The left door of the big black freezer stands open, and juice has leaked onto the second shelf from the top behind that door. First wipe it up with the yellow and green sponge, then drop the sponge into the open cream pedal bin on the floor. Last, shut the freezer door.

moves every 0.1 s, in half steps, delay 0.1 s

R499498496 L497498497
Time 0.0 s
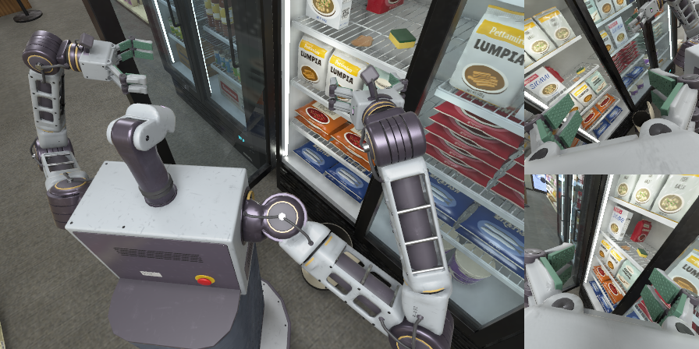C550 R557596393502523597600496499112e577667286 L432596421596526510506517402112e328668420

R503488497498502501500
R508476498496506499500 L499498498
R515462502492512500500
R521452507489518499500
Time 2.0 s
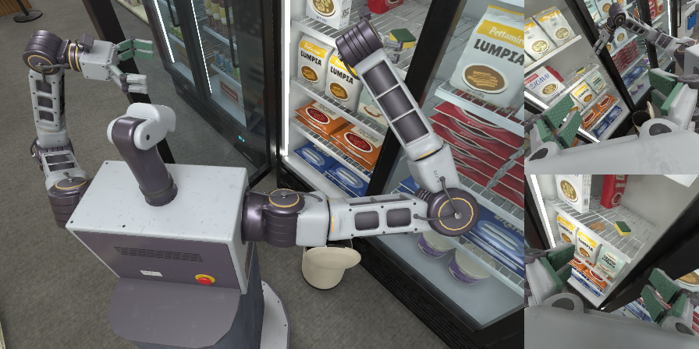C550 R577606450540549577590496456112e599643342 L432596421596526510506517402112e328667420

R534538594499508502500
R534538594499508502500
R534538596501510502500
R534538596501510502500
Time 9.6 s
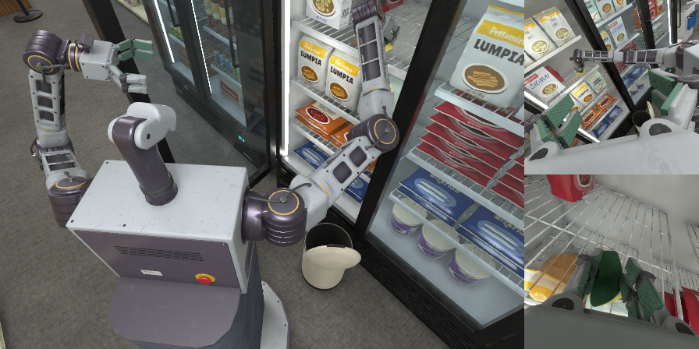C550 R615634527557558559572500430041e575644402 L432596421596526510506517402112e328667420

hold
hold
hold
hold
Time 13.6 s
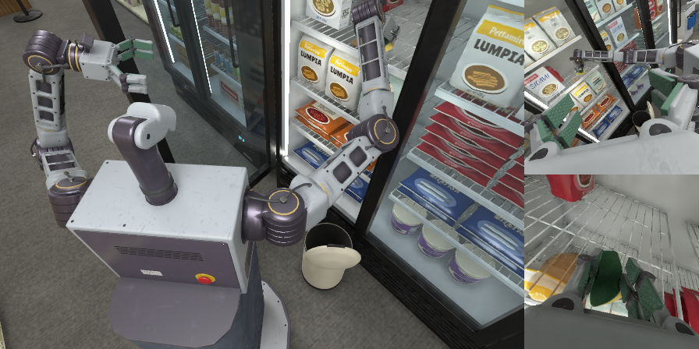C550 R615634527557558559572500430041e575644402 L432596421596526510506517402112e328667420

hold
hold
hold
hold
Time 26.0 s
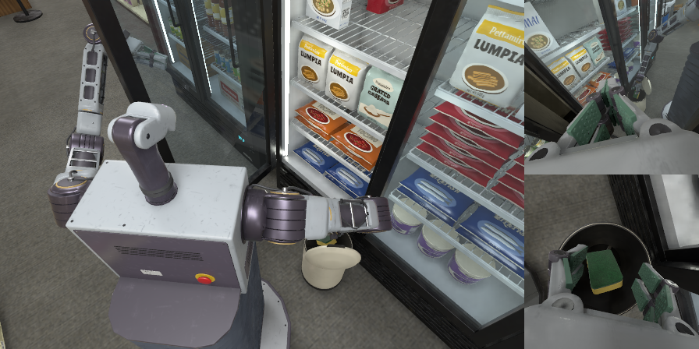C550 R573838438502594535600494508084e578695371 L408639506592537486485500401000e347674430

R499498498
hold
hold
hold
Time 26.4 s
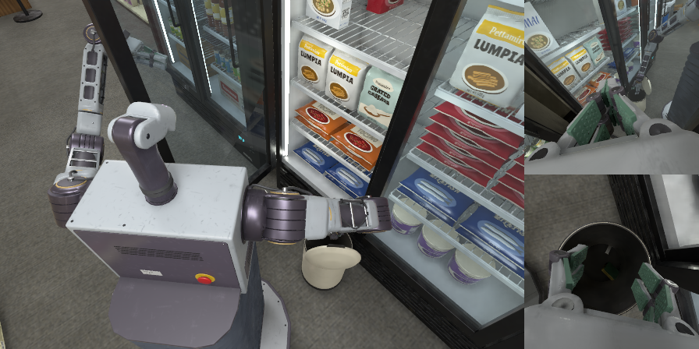C550 R574839438502594535600494508084e578695371 L408639506592537486485500401000e347674430

hold
R486502493496498499500
R470512487489496499492
R447522479481494499500
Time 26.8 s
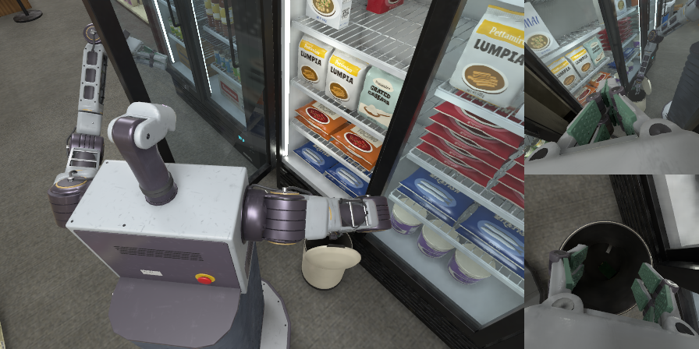C550 R572839437502594533599495509084e578695372 L408639506592537486485500401000e347674430

R433530473475492500487
R423532469473490499500
R423534467470488498500e445524548
R425538466471488500493
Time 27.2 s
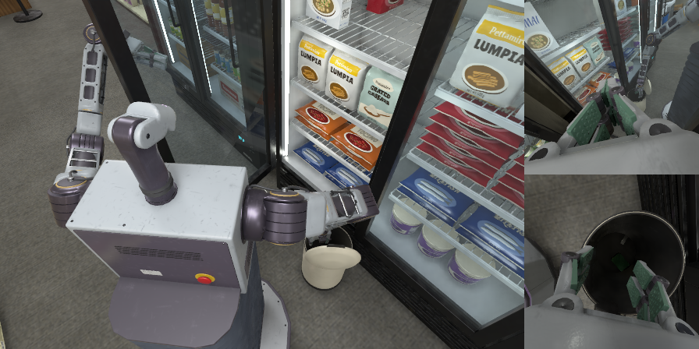C550 R558846432501599516599496516068e571697383 L408640506592537486486500401000e347674431

R434542470475490500500 L499496496
R453546478481494499500
R472548489
R488548495496500501500
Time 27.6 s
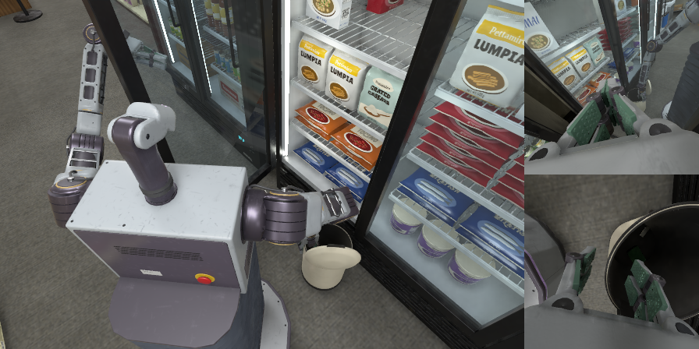C550 R546857427500600500597500522061e558705388 L408639506592537486485500401000e347674431

R498544499500500500500
R499540498
R499530498
R501518496
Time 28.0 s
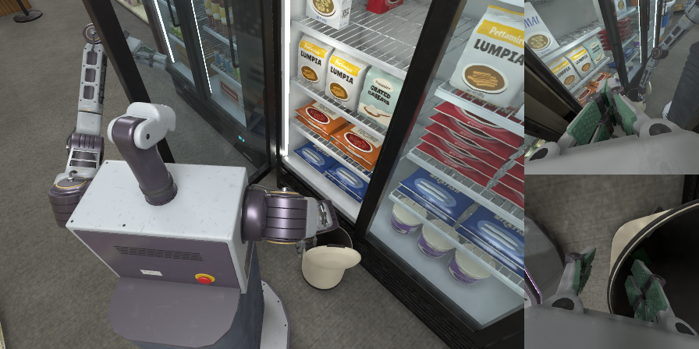C550 R545866427500600499598500522061e544717384 L408639506592537486486500401000e347674431

R501506498
hold
hold
R499494498500500500460
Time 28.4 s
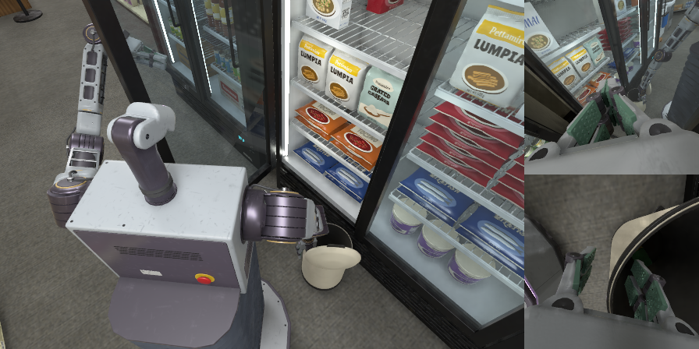C550 R545868427500600499597500522061e536721382 L408639506592537486485500401000e347674431

R499494498500500500460
R499494498500500500460
hold
hold
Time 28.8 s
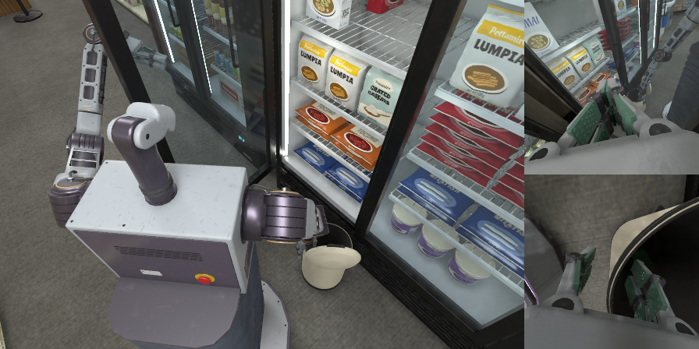C550 R545868427500600499597500522061e536721382 L408639506592537486485500401000e347674431

hold
R499496498500500500460
R499496498500500500466
hold
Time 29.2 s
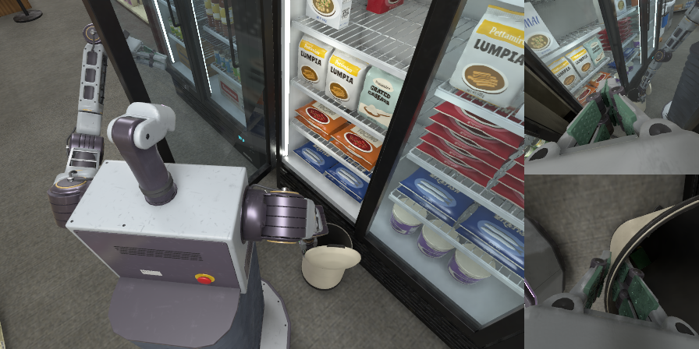C550 R547868427501600499597499523010e536721382 L408639506592537486485500401000e347674431

hold
hold
hold
hold
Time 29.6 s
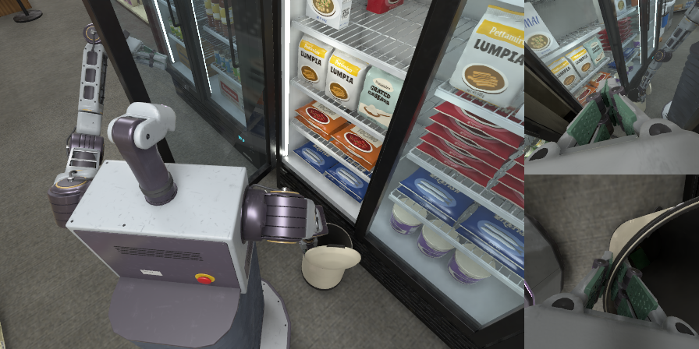C550 R546868427501600499597499525010e535721382 L408639506592537486485500401000e347674431

hold
R493494496
R495492491
R502492483
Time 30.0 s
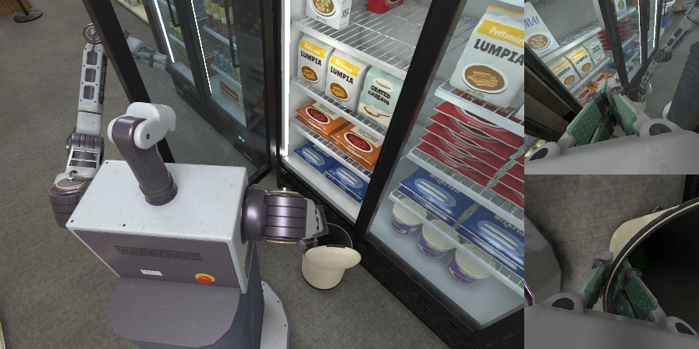C550 R546868427501600499597499525009e536721382 L408639506592537486486500401000e347674431

R513490470
R529490453
R543492437
R555496427 L501496496
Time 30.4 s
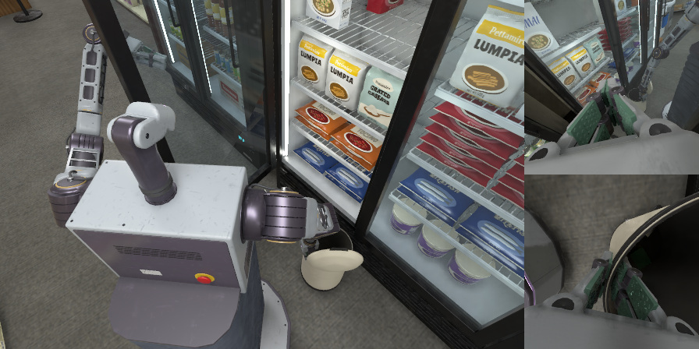C550 R548867422499600500597501526011e545718381 L407639506592537486486500401000e347674430

R559498426497508497500
R555496429
R553496428
R550496431
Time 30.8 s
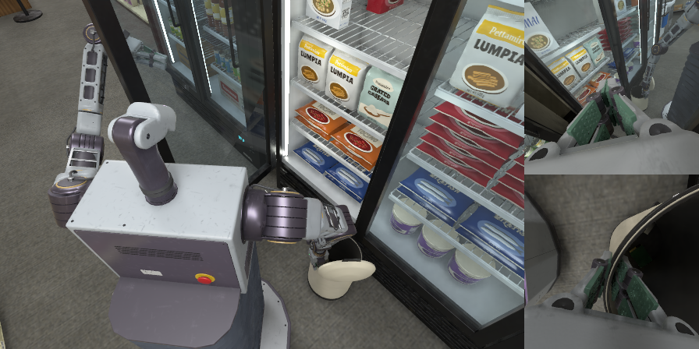C550 R558867408500600500597500526011e556715376 L408639506592537486485500401000e347674431

R550496431 L499498496
R545496436
R536496451
R524496467
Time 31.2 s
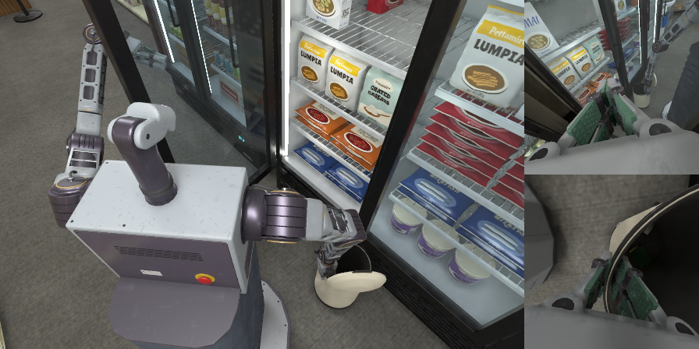C550 R566867396500600500597500526011e562713371 L408639506592537486486500401000e347675430

R514494482 L499496498
hold
hold
hold
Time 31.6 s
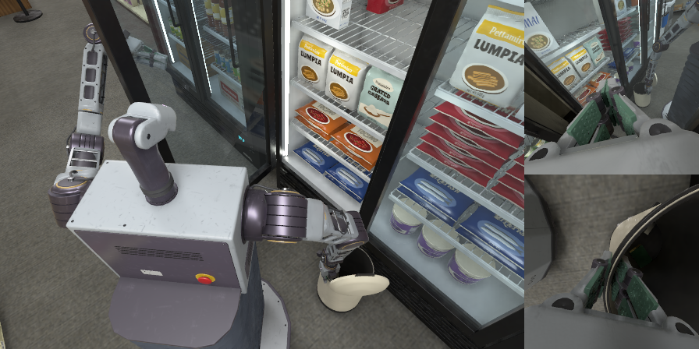C550 R568868394500600499597500525011e563713369 L408639506592537486485500401000e347674431

R508492490 L509498487
R511492487 L524498475
R515492479 L543500459
R518494474 L553500452
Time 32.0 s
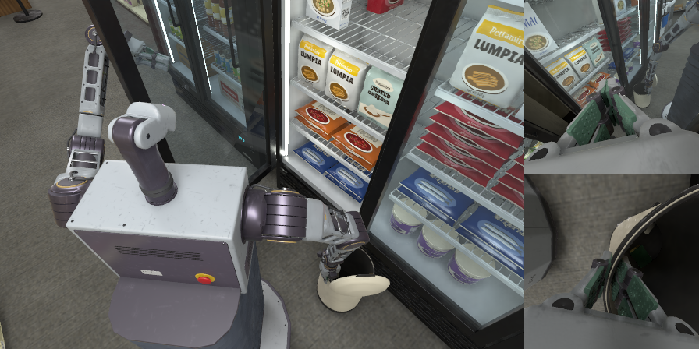C550 R568868393500600500597500526011e564712368 L412639503592537487486500401000e347676430

R518494474 L555498452502500501500
R518498476 L554496454e514522496
L560498453501502504500e516518500
L580498443500504506500e522514504
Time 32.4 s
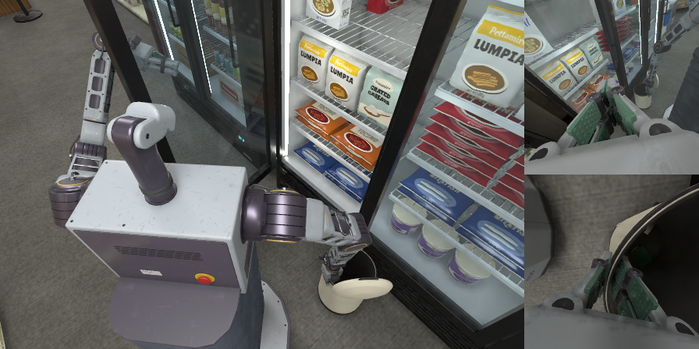C550 R570868390500600500597500526011e565712367 L422640494592538488487501401000e347682427

L592498440500504508500e525510508
L595498443502504508500e532506512
R505492495 L592498450502504508500
L587496456500504508500
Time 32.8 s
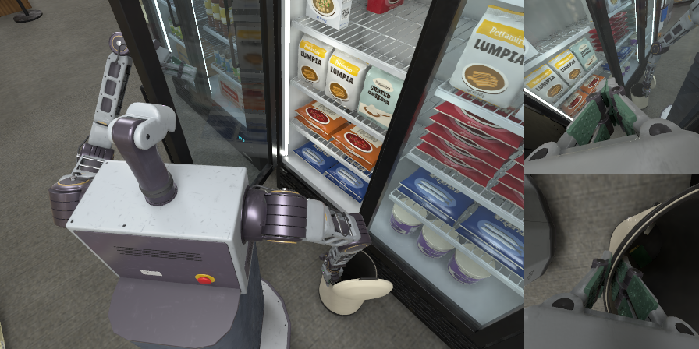C550 R570868389500600499597500525011e565712367 L440640483589543486484501401000e351685428

L587496460500504508500
R505492495 L588496464502504508500
L591496467502502508500
L593496469502502508500e556486522
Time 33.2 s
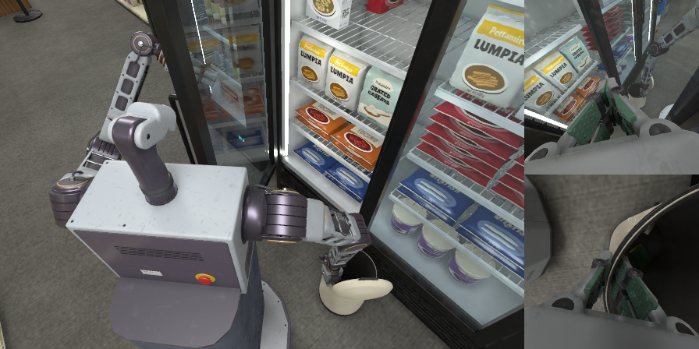C550 R570868389500600499597500525011e565712367 L459639475586549484482500402000e359683432

L595496474502502506500e564484522
L596496478502502506500e566480522
L595496483502502506500
L594496487502502508500
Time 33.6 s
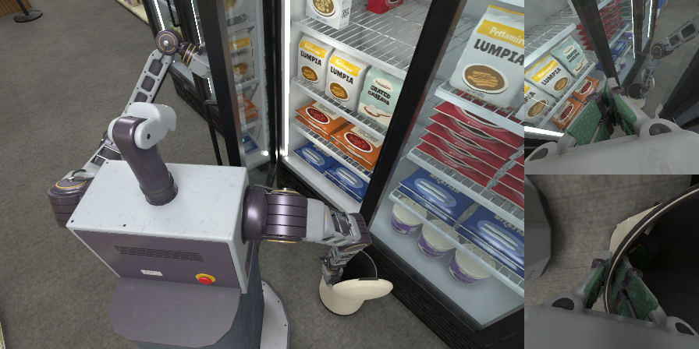C550 R570868389500600499597500525011e565712367 L479639470583554484481500402000e371679436

L595496493502498506500
L596496495500494500500
L595498499501488496500
L596498503500482494500e558494499
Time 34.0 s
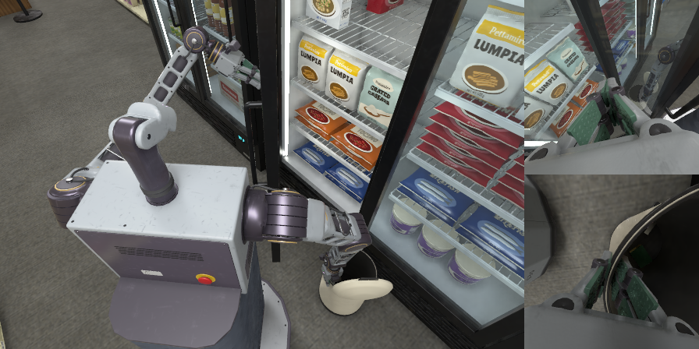C550 R570868389500600499597500525011e565712367 L500639469581556485482500402000e384672440

L595498507500478492500e561498496
L594498512499478490500
L594498518501476489500
L593496523501476489500
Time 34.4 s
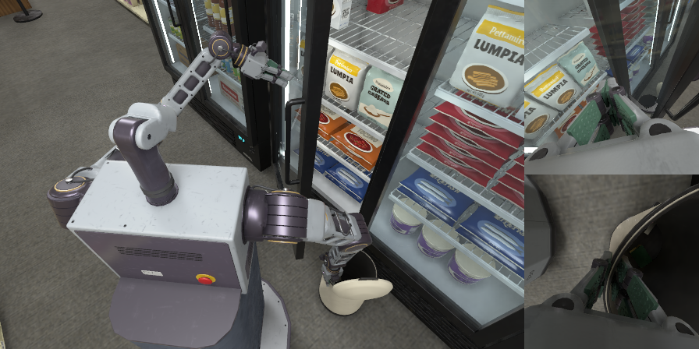C550 R570868389500600499597500525011e565712367 L521639470586552497497500400000e397671439

L590496527501478489500
L589496530501478489500
L586498535502476491500
L585498539502476491500
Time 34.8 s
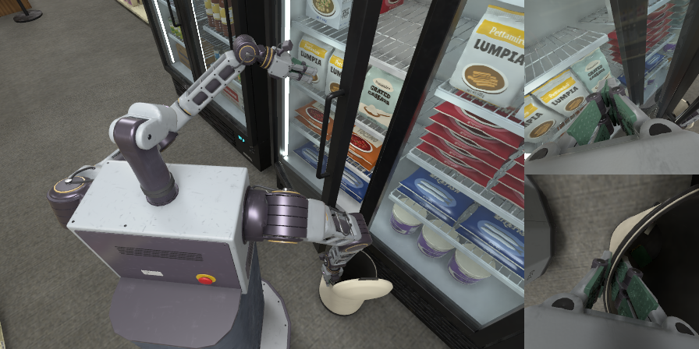C550 R570868389500600499597500525011e565712367 L542639476588546511513500401000e409666437

L581496540504478491500
L575496542504480491500e554448483
L563496541502480491500e546436488
L550494538502482491500e541442485
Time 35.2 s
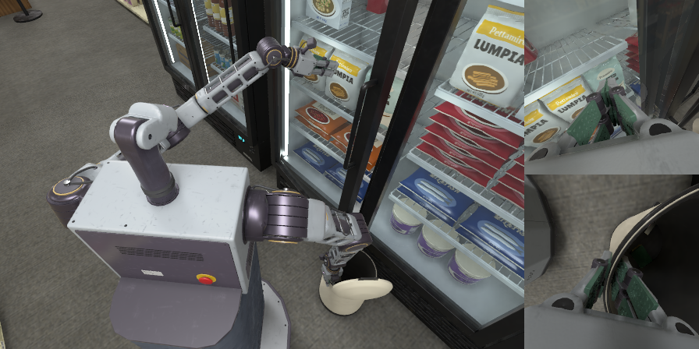C550 R570868389500600499597500525011e565712367 L560640484588541524527500404000e422658434

L537494529502486493500e540456481
L527494522503490495500e537466482
L519494518501492496500e528468480
L514494515501494496500e526468483
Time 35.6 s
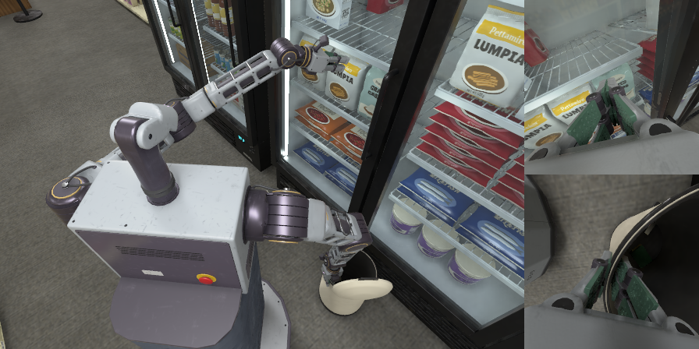C550 R570868389500600499597500525011e565712367 L569640489587538532535500406000e430648431

L508494512501494498500e519466487
L502494506e514470490
L497494503e508480492
Le509490494
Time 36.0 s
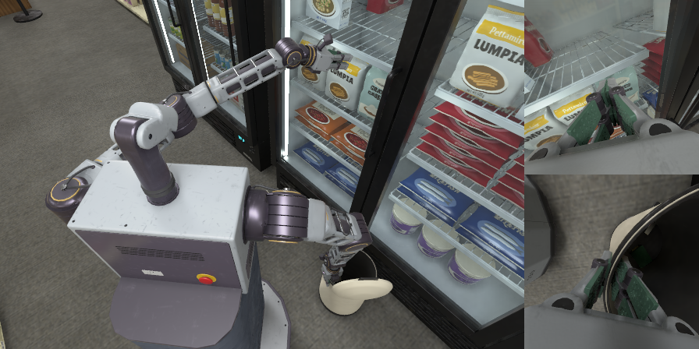C550 R570868389500600499597500525011e565712367 L572640492586537535538500407000e432641429

hold
hold
hold
hold
